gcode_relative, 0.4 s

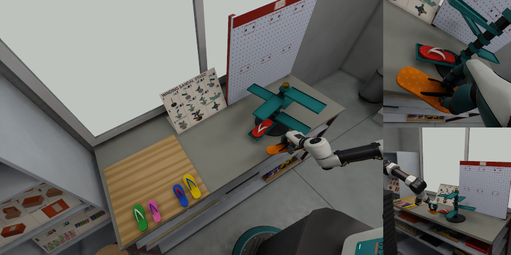R 284 -477 129, 13 -7 -99, 71 -69 14, 12, tips 15 32 124, 23 61 125, 6 57 124, -10 43 56, -22 42 50. Base. Camera 309 176 1025, 43 -44 -79, -81 -57 -12

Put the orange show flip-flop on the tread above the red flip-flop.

G91 G1 X-0.3 Y-1.4 Z1.1 A-0.2 B-0.1 C-1.5 S0.0
